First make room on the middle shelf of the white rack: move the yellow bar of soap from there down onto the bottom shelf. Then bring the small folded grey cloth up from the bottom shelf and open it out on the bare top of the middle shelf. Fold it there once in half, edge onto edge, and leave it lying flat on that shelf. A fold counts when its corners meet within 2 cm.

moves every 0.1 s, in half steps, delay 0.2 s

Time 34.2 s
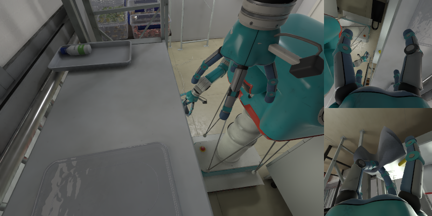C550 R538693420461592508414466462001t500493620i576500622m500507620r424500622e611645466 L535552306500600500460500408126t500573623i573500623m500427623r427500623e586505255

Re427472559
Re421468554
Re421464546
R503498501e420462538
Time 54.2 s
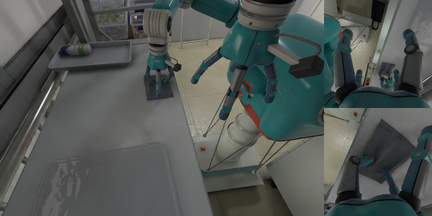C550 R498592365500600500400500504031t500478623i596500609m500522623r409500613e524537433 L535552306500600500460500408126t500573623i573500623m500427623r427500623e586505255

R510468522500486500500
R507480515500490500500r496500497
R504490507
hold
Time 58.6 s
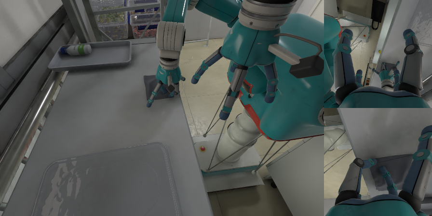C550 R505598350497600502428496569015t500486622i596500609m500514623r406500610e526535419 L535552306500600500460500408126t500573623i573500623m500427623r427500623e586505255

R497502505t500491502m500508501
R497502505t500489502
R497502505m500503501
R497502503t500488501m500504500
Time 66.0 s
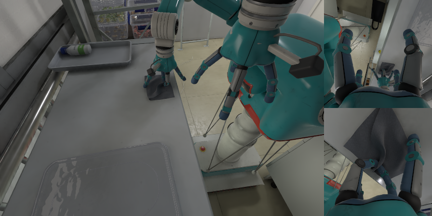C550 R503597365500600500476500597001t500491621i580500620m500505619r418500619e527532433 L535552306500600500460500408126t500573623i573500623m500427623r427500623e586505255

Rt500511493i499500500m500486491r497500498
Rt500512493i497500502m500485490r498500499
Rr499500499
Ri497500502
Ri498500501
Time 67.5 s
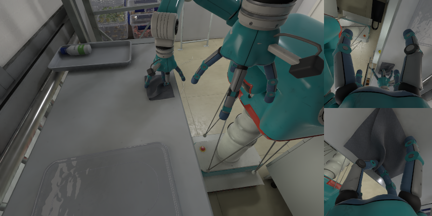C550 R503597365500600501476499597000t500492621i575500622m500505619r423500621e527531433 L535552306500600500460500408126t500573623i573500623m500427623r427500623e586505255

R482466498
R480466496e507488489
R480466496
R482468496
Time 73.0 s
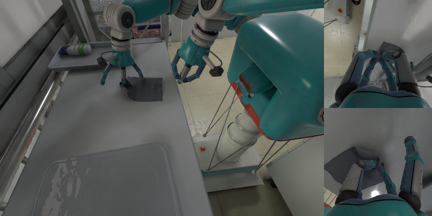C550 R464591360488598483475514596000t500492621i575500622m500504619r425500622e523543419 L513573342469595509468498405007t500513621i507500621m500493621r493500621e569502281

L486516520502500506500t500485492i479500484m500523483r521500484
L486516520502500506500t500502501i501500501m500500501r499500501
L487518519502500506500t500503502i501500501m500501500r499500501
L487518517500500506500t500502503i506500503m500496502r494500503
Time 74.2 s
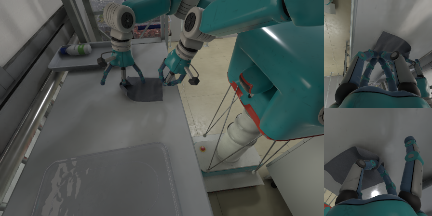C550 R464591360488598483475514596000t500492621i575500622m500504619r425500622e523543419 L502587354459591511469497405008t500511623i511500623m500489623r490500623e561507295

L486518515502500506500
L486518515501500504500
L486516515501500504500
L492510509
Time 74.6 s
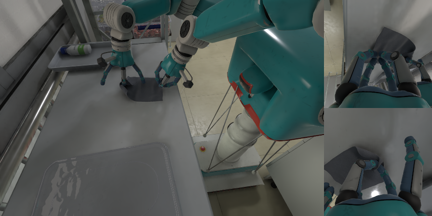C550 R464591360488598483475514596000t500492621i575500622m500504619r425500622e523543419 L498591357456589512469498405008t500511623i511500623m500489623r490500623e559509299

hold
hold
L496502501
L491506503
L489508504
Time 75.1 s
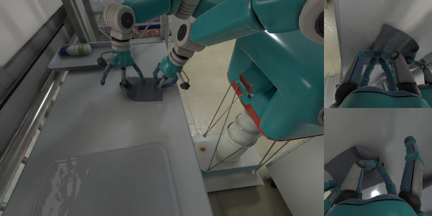C550 R464591360488598483475514596000t500492621i575500622m500504619r425500622e523543419 L497593358455589512469498405008t500511623i511500623m500489623r490500623e557510301

L491508503
hold
hold
hold
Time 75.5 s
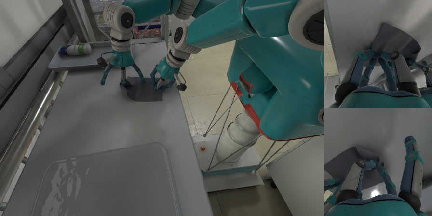C550 R464591360488598483475514596000t500492621i575500622m500504619r425500622e523543419 L494595359455589512469498405008t500511623i511500623m500489623r490500623e556512302

L500498500
hold
L503500501
hold
hold
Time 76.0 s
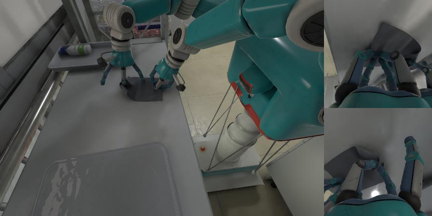C550 R464591360488598483475514596000t500492621i575500622m500504619r425500622e523543419 L494596359455589512469498405008t500511623i511500623m500489623r490500623e556512302

L502498499
L502500499
hold
L506500500
L515498501
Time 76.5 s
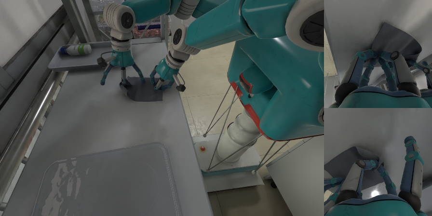C550 R464591360488598483475514596000t500492621i575500622m500504619r425500622e523543419 L494596359455589512469497405008t500511623i511500623m500489623r490500623e556512302

L522498501
L523498501
L522498501
L522500501
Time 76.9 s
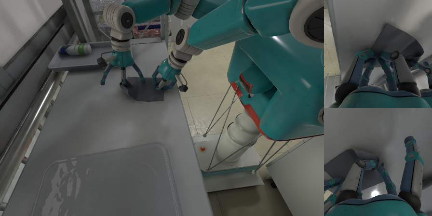C550 R464591360488598483475514596000t500492621i575500622m500504619r425500622e523543419 L498596359455588513469498405008t500511623i511500623m500489623r490500623e557510303

L523500501
L524498502i501500501
L520498502
hold
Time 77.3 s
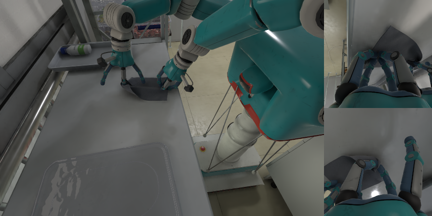C550 R464591360488598483475514596000t500492621i575500622m500504619r425500622e523543419 L502597359455588513469498405008t500511623i509500622m500489623r490500623e560508304

hold
Li503500502
hold
Ri501500499m500486491r499500500 Li504500502
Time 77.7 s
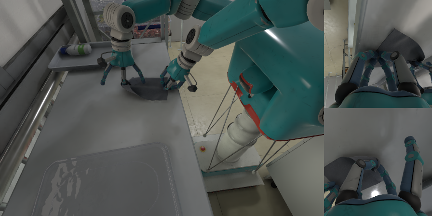C550 R464591360488598483475514596000t500492621i575500622m500504619r425500622e523543419 L504597360455588513469498405008t500511623i509500623m500489623r490500623e561507304

Rt500505496i507500497m500494495r493500497
Rt500494500i516500491m500508501r486500492
Rt500487502i516500490m500517504r485500491 Li505500502
Rt500486503i512500491m500519505r489500492
Rt500491502i507500494m500512503r493500494
Rt500497500i506500495 Li506500502
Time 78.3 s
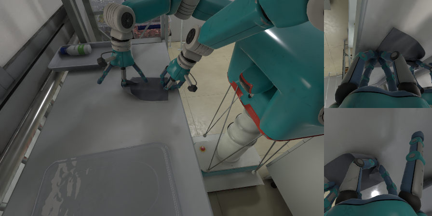C550 R464591360488598483475514596023t500481623i590500614m500517622r409500613e523543419 L504597360455589513469498405008t500511623i509500623m500489623r490500623e560507304

Rr496500497
Ri503500497 Li506500502
Ri502500498r497500498 Li506500502
Rr497500497
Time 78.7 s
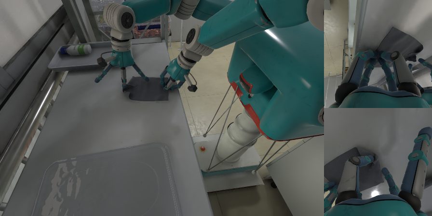C550 R464591360488598483475514596031t500478623i595500610m500522623r409500613e523543419 L504597360455589513469498405008t500511623i510500623m500489623r490500623e560508304

Rr497500497 Li506500503
R500496500501500502500 Li506500503
R489494504498500507500
R482490508495500510500
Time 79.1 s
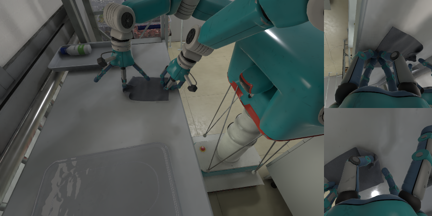C550 R464591360487598483475513596031t500478623i596500609m500522623r405500609e523543419 L504597360455588513469498405008t500511623i510500623m500489623r490500623e560507304

R488478521495500510500 Li507500503
R500464532496500506500
R510458537495500504500
R514460535
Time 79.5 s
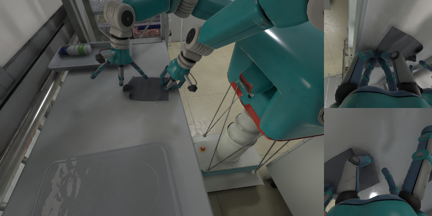C550 R461588363481596480474514595031t500478623i596500609m500522623r404500608e523540425 L504597360455588513469498405008t500511623i510500623m500489623r490500623e561507304

R510464530496500501500
R510472522
R506484513
hold
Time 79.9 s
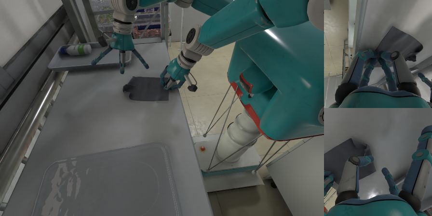C550 R463580370480595477474517595031t500478623i596500609m500522623r404500608e524536434 L504597360455588513469498405008t500511623i510500623m500489623r490500623e561507304

hold
hold
R511504502506496498500t500505500m500495500 L502494499
R522510503514492497500t500507500m500493500 L500488500i507500503
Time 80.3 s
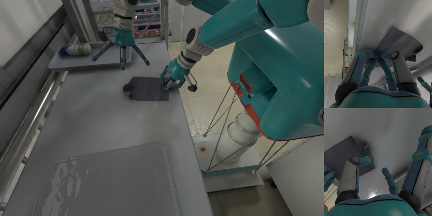C550 R463579371480595478473517595031t500478623i596500609m500522623r404500608e525536434 L504597360455589513469498405008t500511623i511500623m500489623r490500623e561507304

R530512500520488495500t500504498i499500501m500492497r501500501 L498486501499500503500
R536514500521486493500t500502500i501500500m500497500r499500500 L496490501499500504500
R540518501525486494500t500503501m500496501e506490479 L492494503499502509500i497500499
R541520503527484493500t500502501m500498501e507488477 L491496503499502509500i495500498
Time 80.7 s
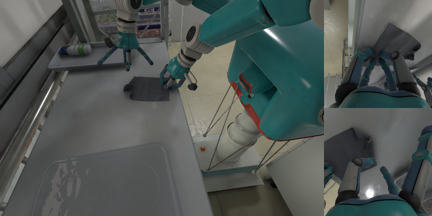C550 R470583372486598490465504594018t500484622i597500608m500515623r403500608e525535432 L503595360453588512469496405008t500511623i517500626m500489623r490500623e561507304

R540520501525484494500t500504500m500496500 L492498503499502509500i495500498
R534520501519488494500t500506497i499500500m500490495r501500500 L492502503498502507500
R529528499515492495500t500502500i501500499m500499500r499500499 L496506501i498500499
R524534496509494497500t500504498i501500499m500493497r499500499 L500506500501500502500
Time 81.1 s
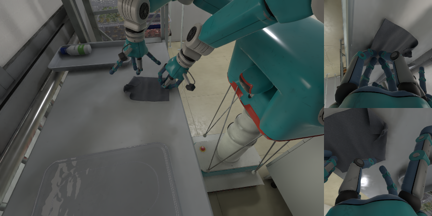C550 R477588372490599505456491589009t500488622i595500610m500511622r405500610e526533428 L501595360449585512467494406009t500511623i512500624m500489623r490500623e562506307

R519532494t500499501m500503502 L502506499
R513526496t500499501i503500497r497500497
R508514497500500500500 L502500499
hold
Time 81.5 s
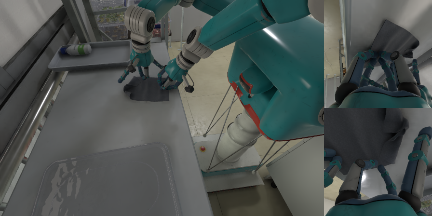C550 R481596371491599509453488588008t500489623i594500611m500510623r406500611e525536428 L500597360448585512467494406009t500511623i509500622m500489623r490500623e562507308

Ri503500497r498500498 Li502500501
hold
Li503500502
Rr498500498 L502500499i504500502
L502502499
Li505500502
R500498500r498500498 L501502502
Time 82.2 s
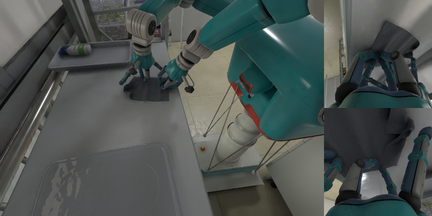C550 R481596371491599509453488588010t500488623i594500611m500511623r407500612e525536428 L500597360448585512467494406008t500511623i508500622m500489623r490500623e562507308

L501502502i506500503
Rr498500498 Li507500503
Rr498500498 L502502499i508500504
Rr498500498 Li509500504
Li510500504
hold
Li511500505
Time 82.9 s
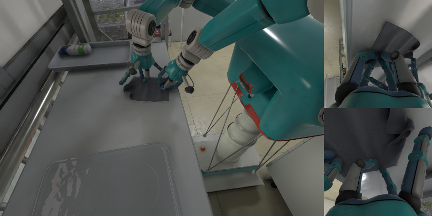C550 R481596371491599509453488588010t500488623i594500611m500511623r410500614e525536427 L500597360448585512467494406008t500511623i507500621m500489623r490500623e562507309

R502502499 Li512500505
R502506499 L502504499
Li513500505
R501502502 Li514500506
Li515500506
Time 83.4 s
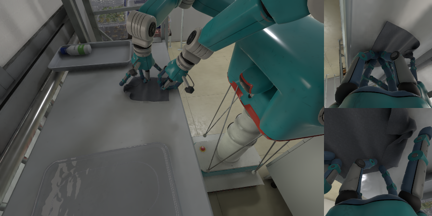C550 R481597371491599509453488588009t500488623i594500611m500511623r410500614e524536427 L500597360448585512467494406008t500511623i507500621m500489623r490500623e562507309

R500500500
Li516500506
R498500501t500499501 Li517500507
R487500504503496503500t500498501
R472500510504490505500 Li518500507
R466500512504488505500 L502504499i518500507
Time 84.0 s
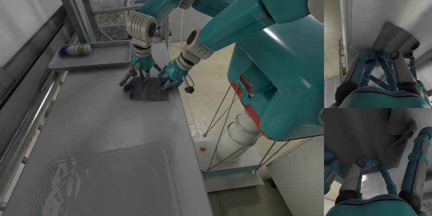C550 R481597371491599509453488587008t500490623i594500611m500511623r410500614e524537427 L500597360448585512467494406008t500511623i508500622m500489623r490500623e562507309

R465500514506490504500t500498501 Li519500506
R461500515506490506500 L502504499i519500506
R461500515504490507500 Li520500506
R461498515502490506500
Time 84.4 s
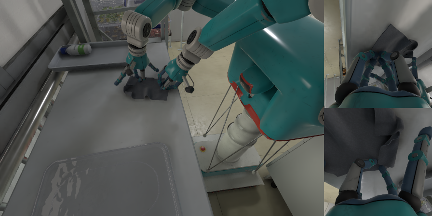C550 R474597374487598511447483583011t500487623i594500611m500511623r410500614e524539426 L500597360448584512467494406008t500511623i508500622m500489623r490500623e562507308

R462498513502490506500 Li520500506
R464498512503490508500t500501500 Li520500506
R464496512504490507500 Li521500506
R462496513504490505500 L502504499
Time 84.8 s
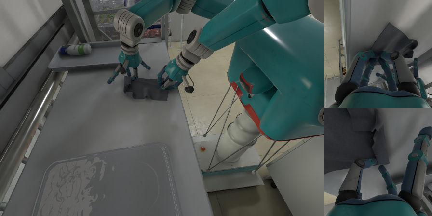C550 R466597376482598512441480578011t500487624i594500611m500511623r410500614e523541425 L500597360448584512467494406008t500511623i509500623m500489623r490500623e562507308

R464496512502490506500t500501500
R468496511502490506500 Li520500506
R472496510502492506500 L504504499
R482498504
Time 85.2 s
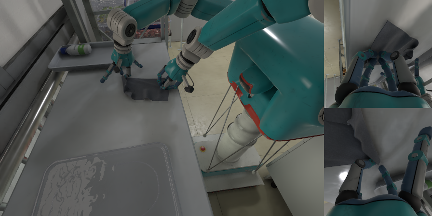C550 R457596379477597512437476573010t500488624i594500611m500511623r410500614e522544422 L500596360448584512467494406008t500511623i511500623m500489623r490500623e562507308

R494498502501498502500 Li519500506
hold
L502504499
Li518500506
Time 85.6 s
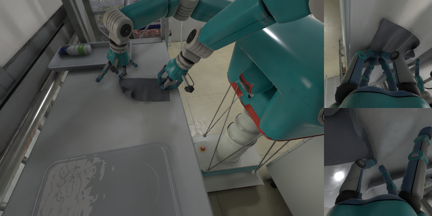C550 R454597380475596512435474571009t500488624i594500611m500511623r410500614e522545421 L500596360448585512467494406008t500511623i512500623m500489623r490500623e562506308

hold
L504504499i517500505
Li516500505
hold
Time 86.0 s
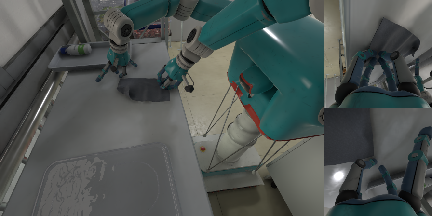C550 R454597380475596512435474571009t500488624i594500611m500511623r410500614e522545422 L500596360448585512467494406008t500511623i513500624m500489623r490500623e562506308

Li515500505
hold
L502504499i514500505
hold
Li513500504
hold
Li512500504
hold
R504494501 Li511500504
R516480503499498496500 Li511500503
R532470508499496492500
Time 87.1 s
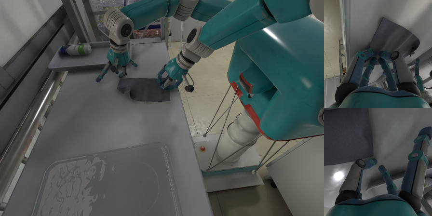C550 R454596380475596512435474571009t500488624i594500611m500511623r410500614e522545422 L500596360448585512467494406009t500511623i512500624m500489623r490500623e562506308

R556478517501490483500 Li510500503
R575490521500486475500
R580498524499484473500
R577502520499482471500e505488545
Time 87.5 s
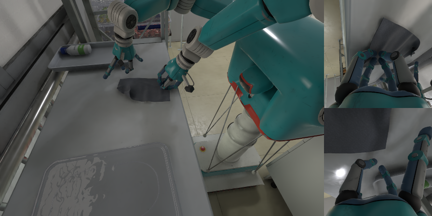C550 R466592383486598511427482566009t500488624i594500611m500511623r410500614e523540431 L500596360448585512467494406009t500511623i512500624m500489623r490500623e562506308

R565504516500478470500 Li509500503
R551506508502474474500 L502504499
R537510502503472478500
R520508495503472484500 Li509500503
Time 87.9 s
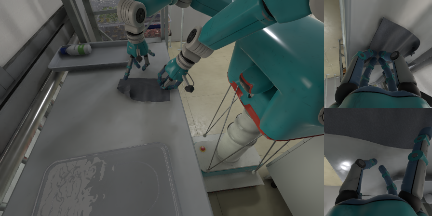C550 R480594387504599510415498553009t500488624i594500611m500511623r410500614e523539438 L500596360448585512467494406009t500511623i512500623m500489623r490500623e562506308

R495502485505476496500
R475500477509478508500 Li509500504
R468498473509480514500 Li508500504
R466498474508482516500
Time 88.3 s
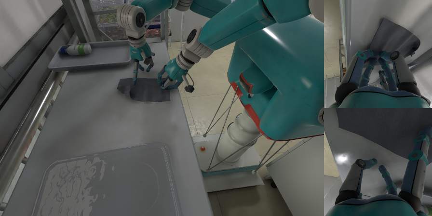C550 R480595384506599516407500536009t500488624i594500611m500511623r410500614e522541432 L500596360448585512467494406009t500511623i512500623m500489623r490500623e562506308

R466496474506482519500 L502504499
R468496473506484519500
R468496473506484519500
R466496474507484521500
